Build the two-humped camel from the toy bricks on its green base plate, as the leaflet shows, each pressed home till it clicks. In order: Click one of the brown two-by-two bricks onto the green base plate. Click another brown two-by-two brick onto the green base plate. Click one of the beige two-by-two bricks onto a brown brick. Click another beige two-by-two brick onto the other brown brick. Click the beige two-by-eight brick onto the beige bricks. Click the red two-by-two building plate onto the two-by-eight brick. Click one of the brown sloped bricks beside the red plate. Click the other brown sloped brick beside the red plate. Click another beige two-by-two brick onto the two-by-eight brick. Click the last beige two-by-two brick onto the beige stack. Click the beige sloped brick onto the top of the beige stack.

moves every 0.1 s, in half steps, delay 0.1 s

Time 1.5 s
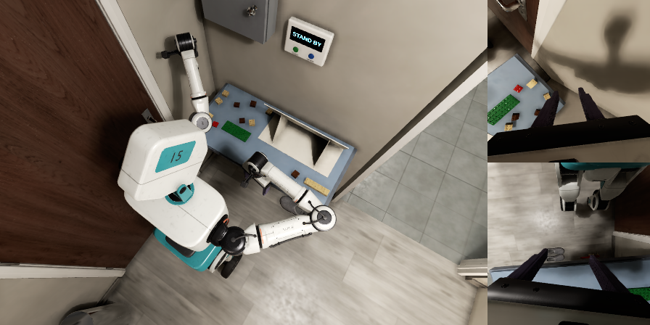C567 R505789344500600500431500573101e559727294 L427735475483590541461456581050e447724392

R520552464500510500496 L525472522515522521500e503516498
R519550465500510500500 L524472520516520523500e501524502
R519548465499510498496 L521474520516518523500
R518548464499510498500 L520472518516516523500
R518550464500508500496 L517470516516514526500
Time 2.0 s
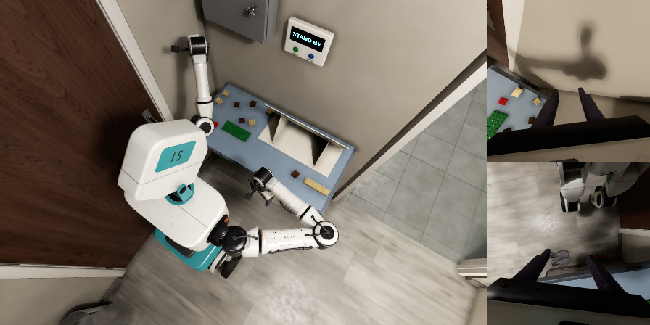C567 R511803335500600500438500579093e561733280 L434727481474578557488439578050e448729391

R516552465500508500500 L511470514517512525500e493536507
R515552470500510500500 L508468514520510525500e488542514
R510554475500510500500 L501468513520508525500e488538512
R508556474500510500496 L499462510520506525500e486534511
R506558475500512500500 L497458507522504524500
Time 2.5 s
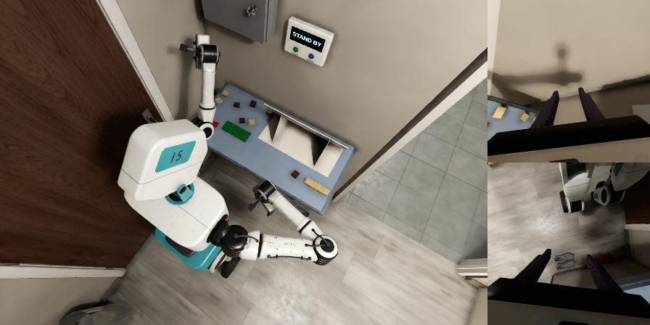C567 R514818326500600500446500584085e561739268 L436718484463559572511426566050e447737392

R505560478500512500497 L496458505523502523500e488534507
R507560477500512500500 L494456501523500523500
R508556479500510500500 L493452500523500523500
R506558480500510500500 L492444495525500522500e483528510
R505562478500512500495 L493446493525500522500e471530522
